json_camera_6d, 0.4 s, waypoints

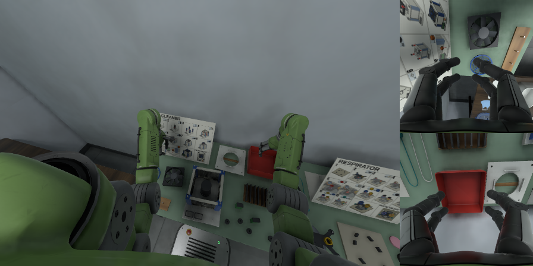R 387 118 764, 0 62 78, -96 -21 17, 78, tips 18 -47 146, 18 47 147, -18 47 147, -18 -47 147. L -214 94 781, 0 62 78, -21 77 -61, 23, tips 19 20 147, 18 -20 146, -18 -20 146, -18 20 146. Base. Head 16 52. Camera 883, 0 -62 -79
{"right": {"position": [0.387, 0.118, 0.764], "rotation": [-0.274, 0.755, -0.596, -0.962, -0.214, 0.170], "gripper": 0.078, "thumb": [0.018, -0.047, 0.146], "index": [0.018, 0.047, 0.147], "middle": [-0.018, 0.047, 0.147], "ring": [-0.018, -0.047, 0.147]}, "left": {"position": [-0.214, 0.094, 0.781], "rotation": [0.978, 0.164, -0.129, -0.209, 0.768, -0.606], "gripper": 0.023, "thumb": [0.019, 0.020, 0.147], "index": [0.018, -0.020, 0.146], "middle": [-0.018, -0.020, 0.146], "ring": [-0.018, 0.020, 0.146]}, "base": [0.000, 0.000, 0.000], "head": [0.278, 0.901]}

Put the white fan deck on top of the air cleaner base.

{"right": {"position": [0.387, 0.118, 0.763], "rotation": [-0.274, 0.755, -0.596, -0.962, -0.216, 0.168], "gripper": 0.078, "thumb": [0.018, -0.047, 0.146], "index": [0.018, 0.047, 0.146], "middle": [-0.018, 0.047, 0.146], "ring": [-0.018, -0.047, 0.146]}, "left": {"position": [-0.213, 0.094, 0.780], "rotation": [0.978, 0.166, -0.126, -0.209, 0.768, -0.605], "gripper": 0.023, "thumb": [0.019, 0.020, 0.146], "index": [0.018, -0.020, 0.146], "middle": [-0.018, -0.020, 0.146], "ring": [-0.018, 0.020, 0.146]}, "base": [0.030, 0.056, 0.000], "head": [0.275, 0.901]}
